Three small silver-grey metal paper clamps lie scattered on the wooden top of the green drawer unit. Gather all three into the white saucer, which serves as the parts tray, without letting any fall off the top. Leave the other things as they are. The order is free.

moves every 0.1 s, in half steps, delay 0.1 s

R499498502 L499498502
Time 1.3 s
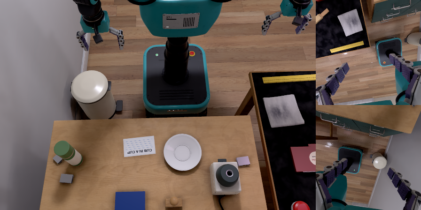C565 R446694401500600500400500497116e473587491 L611699422500600500400500497116e566587500

R501502503 L499502502
R501512503e499516497 L501512503e501516498
R501528503e500532500 L501528503e500532500
R499544502e499546497 L501544503e501546498
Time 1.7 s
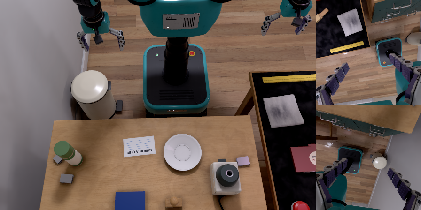C565 R446697401500600501400500497116e473589491 L611702422500600500400500497116e566589500

R499556502e498550492 L499556502e506550492
R499558502e498550492 L499558502e506550492
R501552503e499550494 L499552502e503550495
R501546503e500550500 L501546503e501550498
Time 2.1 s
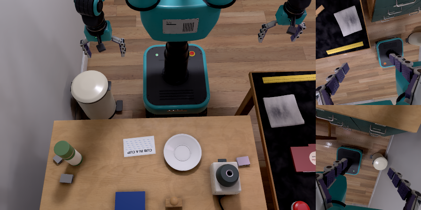C565 R446709401500600501400500497116e473598490 L611713421500600500400500497116e566598499

R501546503e499550497 L501546503e501550498
R499544502e499550497 L501544503e501550498
R500544500e499550497 L499544502e500550500
R499544502e500550500 L499544502e500550500
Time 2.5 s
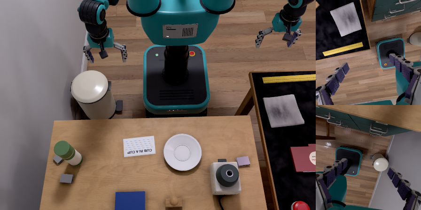C565 R446716401500600501400500497116e473607490 L611721422500600500400500497116e566607499

R501546503e500550500 L499546502e501550498
R501540503e501550503 L501540503e498550503
R501526503e501542506 L501526503e497542505
hold
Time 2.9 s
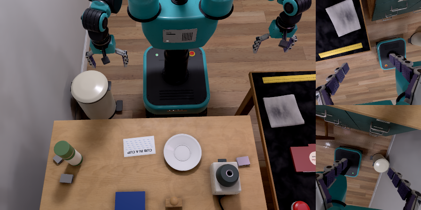C565 R446724401500600501400500497116e473616491 L611729422500600500400500497116e566616500

hold
R499498502
L500500500
hold
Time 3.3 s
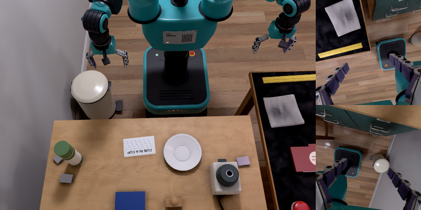C565 R446724401500600501400500497116e473617492 L611729422500600500400500497116e566617500

hold
R486502481497494498500
R469508456491486496460
R452514428487478494460
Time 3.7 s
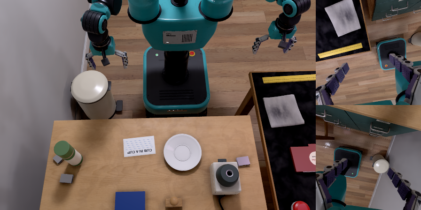C565 R444725398501600499400501493116e472617488 L611729422500600500400500497116e566617500

R440518410484474492460
R435518399482472491466
R432518395481470492500
R432518395480470494500
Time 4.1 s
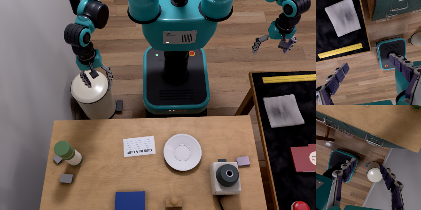C565 R433729380508599490403505476069e464621474 L611729421500600500400500497116e566617500

R432518395480470494500
R430516396479470491500
R430516396479470491500
R432518395479470491500
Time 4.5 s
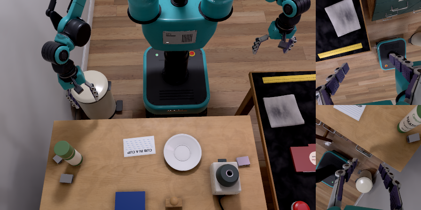C565 R420732361516597480410506457069e454629459 L611729421500600500400500497116e566617500

R435518395479470491500
R437518396479470491500
R437516396478470493500
R439516397478470493500
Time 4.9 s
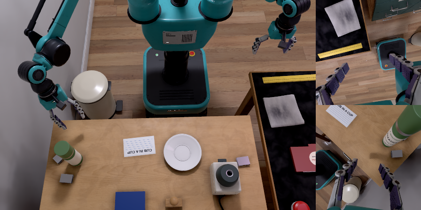C565 R407737340527592473422505438069e443644445 L611729421500600500400500497116e566617500

R442518399481470492500
R445518409483474493500
R452516420483478493500
R463514437486484496500
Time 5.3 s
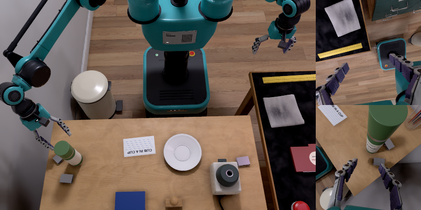C565 R397740325535588470432502427069e432666433 L611729421500600500400500497116e565617500

R475510455491490496500
R488506475
R497500491
R501496498
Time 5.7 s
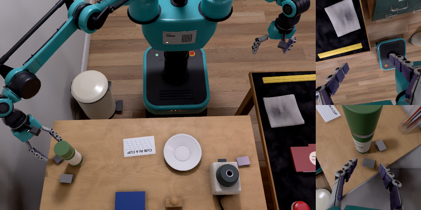C565 R394742319538587468435501424069e428682428 L611729421500600500400500497116e565617501

R502494501499500502500
hold
hold
hold
hold
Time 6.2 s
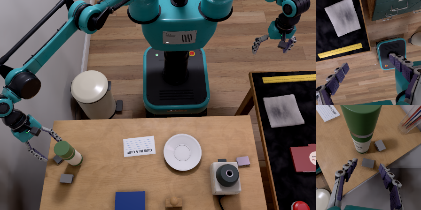C565 R394742318538587468435500424069e428682428 L611729422500600500400500497116e566617500

R502494504
R504492505
hold
hold
hold
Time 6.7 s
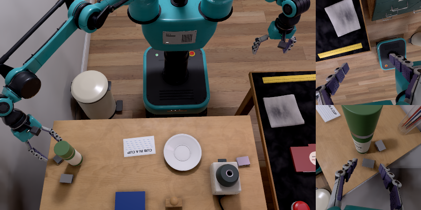C565 R394742319538587468435500424069e429681429 L611729422500600500400500497116e566617500

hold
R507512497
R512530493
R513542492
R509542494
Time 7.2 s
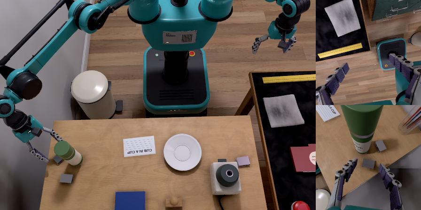C565 R395745318538587468435500424069e429683428 L611729422500600500400500497116e566617500

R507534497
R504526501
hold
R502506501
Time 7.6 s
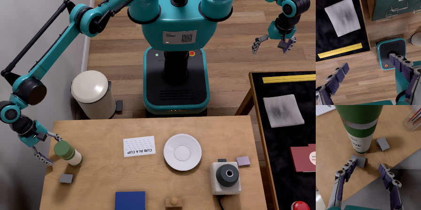C565 R396751317538587468435500424069e429686427 L611729422500600500400500497116e565617500

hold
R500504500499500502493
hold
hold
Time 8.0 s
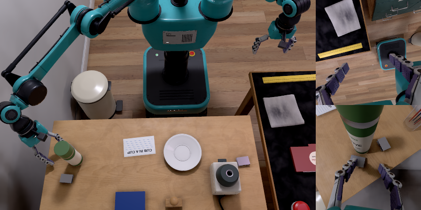C565 R396752317539587468435501424070e429687427 L611729422500600500400500497116e566617500

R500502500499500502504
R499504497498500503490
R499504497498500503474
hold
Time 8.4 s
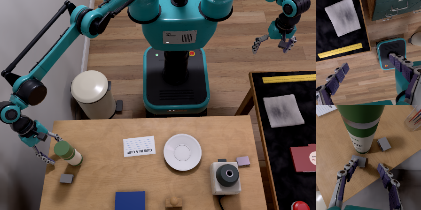C565 R396752317539587469436501423064e429687427 L611729422500600500400500497116e566617500

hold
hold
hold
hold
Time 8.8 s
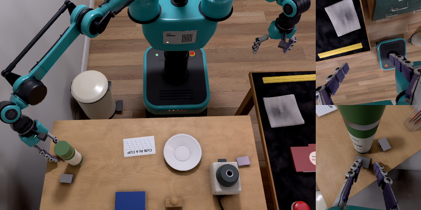C565 R396751317539587469436501423039e429687427 L611729422500600500400500497116e566617500

hold
R497484498498502503500
R496460502499502504530
R500446514505504511500
R509446530512504515500
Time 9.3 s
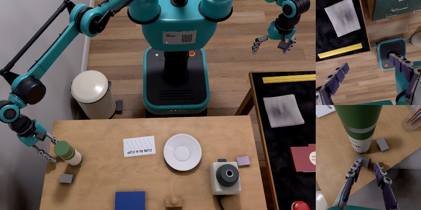C565 R395747317536588469435500424041e430682428 L611729421500600500400500497116e566617500

R522462532513504516500
R532478524510504514500
R526490512506502509500
hold
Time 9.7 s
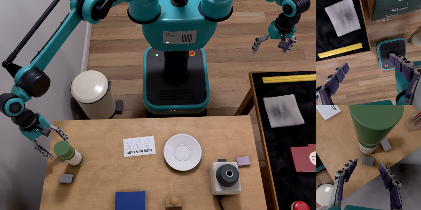C565 R400742322528592474433500426069e435669430 L611729422500600500400500497116e565617500

hold
R501496503
hold
R502498501
R502514497
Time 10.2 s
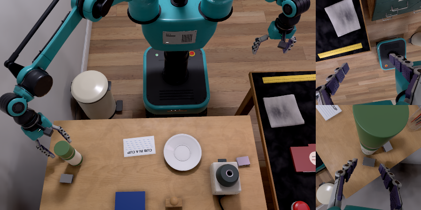C565 R400742322528593475433500426069e435668430 L611729422500600500400500497116e565617500

R506532492500498500500
R507542490
R507540493
R507532497
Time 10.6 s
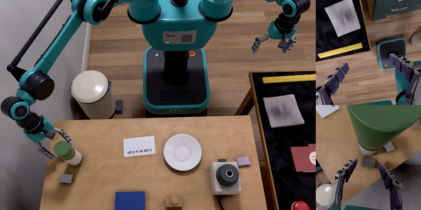C565 R401749320528593475434500425069e435673428 L611729421500600500400500497116e566617500

R504524501
hold
R502504501
hold
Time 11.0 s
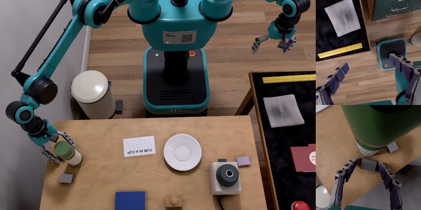C565 R401753320528593475434500425069e435675427 L611729422500600500400500497116e565617501

R502496501500500500494
hold
hold
hold
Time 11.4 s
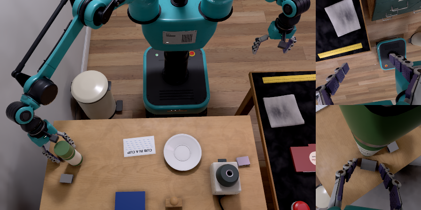C565 R401753320528593475434500425063e435675427 L611729422500600500400500497116e565617500

R502496504500500500475
hold
hold
hold
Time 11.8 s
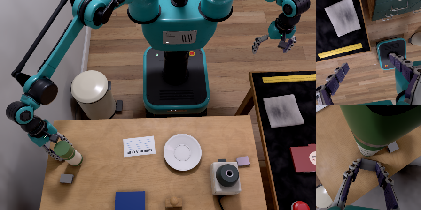C565 R401753320528593475434500425045e435675427 L611729422500600500400500497116e565617500

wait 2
R498476506500500500490
R494456513
R480446534500502500500
R464450555498506499500
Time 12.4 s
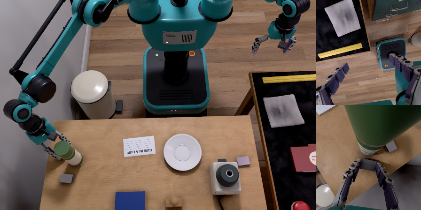C565 R399747323528593475433500426045e435671429 L611729421500600500400500497116e565617500

R448462578499508497500
R445472591501510496500
R463474600502510497500
R494470597502510497500
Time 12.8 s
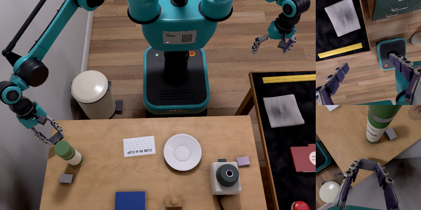C565 R391742339528592473429501430045e432658438 L611729422500600500400500497116e566617500

R546462571502510497500
R588458537502510497500
R615458507502510497500
R621460491502510497500
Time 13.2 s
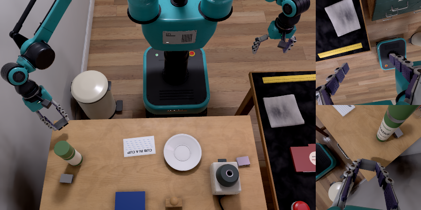C565 R406735345528592472424503435045e440644447 L611729421500600500400500497116e566617500

R620462486501510496500
R616462483501510496500
R619464483501510496500
R621464484501510496500
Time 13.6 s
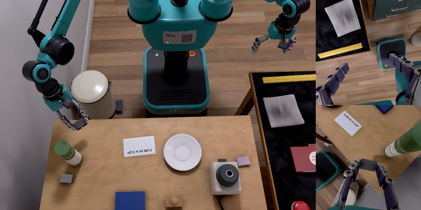C565 R424730342528591471420505440045e450636450 L611729422500600500400500497116e566617500

R624464483501512496500
R623462481499512494500
R624464476499510494500
R622466475499510494500
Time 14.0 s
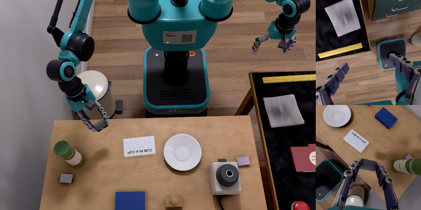C565 R449723338528591469416507446045e460632453 L611729422500600500400500497116e566617500

R621466477501510496500
R621468480501510496500
R623470481501510496500
R624474483501510496500
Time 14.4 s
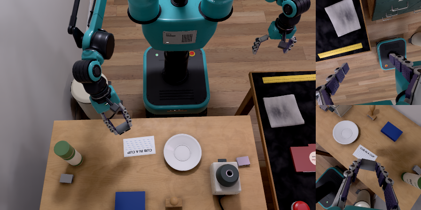C565 R468719334528591468413509451045e468630454 L611729422500600500400500497116e566617500

R622484482499508497500
R622498482499506497500
R617520479
R611538477
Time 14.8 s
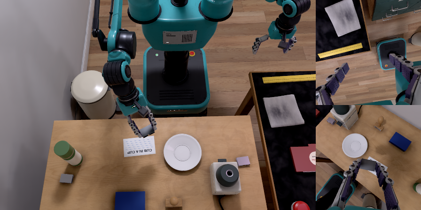C565 R490719330527590467411510455045e475630452 L611729422500600500400500497116e566617500

R608552475
R606558477
R604562477
R595562476
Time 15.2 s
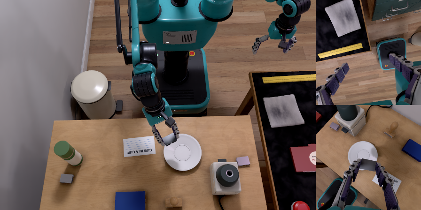C565 R510729325528590467411511455045e481636445 L611729421500600500400500497116e565617500

R582556477
R571548480
R556538484
R541528489
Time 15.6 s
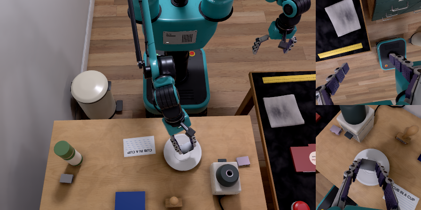C565 R524739321528590467411511455045e487643438 L611729421500600500400500497116e565617501

R523514494
R508504498498500499500
hold
hold
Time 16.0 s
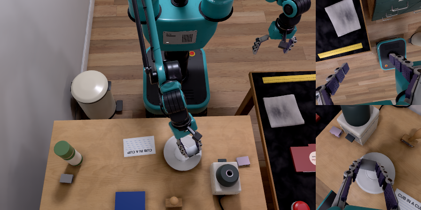C565 R527742320528590466411511455045e489644436 L611729422500600500400500497116e565617501

hold
hold
R496496502
R494496501
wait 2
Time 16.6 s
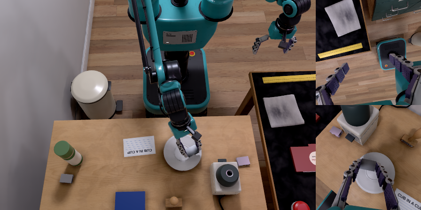C565 R526742320528590466411511455045e488644436 L611729422500600500400500497116e566617500

hold
R496518502
R496538502
R496544502
R497534501
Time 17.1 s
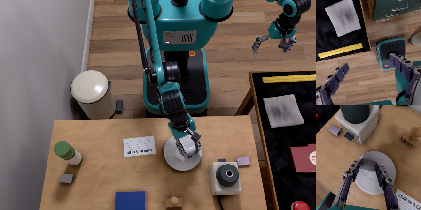C565 R526747320528590466411511455045e489646435 L611729421500600500400500497116e566617500

R499518502
R499506502500500500514
R499500502500500500511
hold
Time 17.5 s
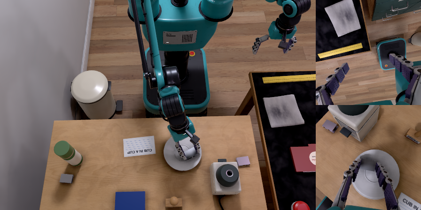C565 R526750320528590466411511455045e489648433 L611729422500600500400500497116e565617500

hold
hold
hold
hold
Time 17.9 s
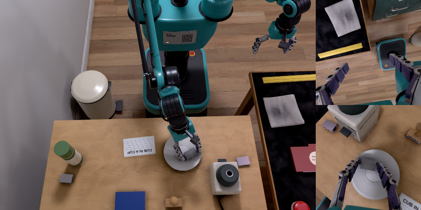C565 R526750320528590466411511455059e489648433 L611729422500600500400500497116e565617500

hold
hold
hold
R496474502500502500500
R490454501499506502500
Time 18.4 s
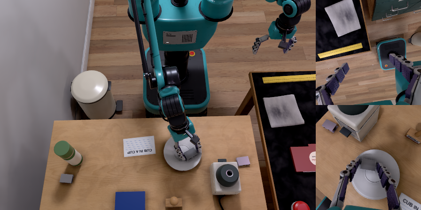C565 R526749320528590466411511455056e489647434 L611729421500600500400500497116e566617500

R470448495495516504500
R448456487491528506500
R423472483488538507500
R410482481487542508460
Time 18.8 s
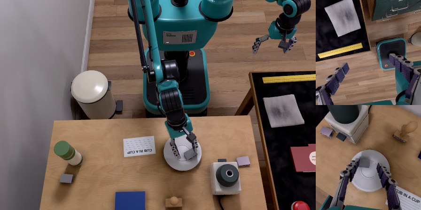C565 R516741317518589458404506472056e487643438 L611729422500600500400500497116e566617500

R406492483487542508460
R407496484487542508460
R411500482487542508460
R414502481489542509469
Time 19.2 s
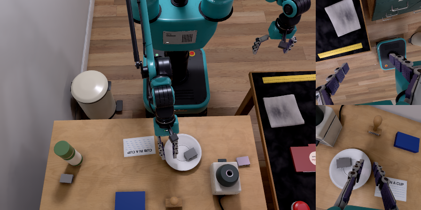C565 R501741314503586449400500494016e485641439 L611729422500600500400500497116e566617500

R417502481489542509500
R417500481489542509500
R417498481487542508500
R417498481487542508500
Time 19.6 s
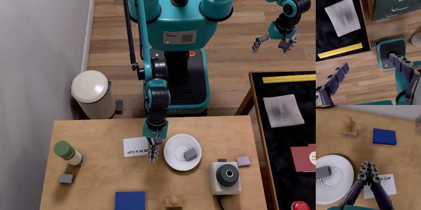C565 R486742310485582445402496520000e484643437 L611729422500600500400500497116e566617500

R417500484487542508500
R416500485489542509500
R415500487489542509500
R415498487489542509500
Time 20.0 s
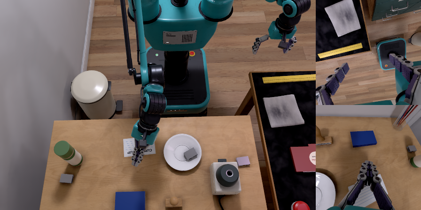C565 R471742307467577446411493545000e482646434 L611729422500600500400500497116e565617500

R416500485489542509500
R419500485487542508500
R419500485487542508500
R417498484487542508500
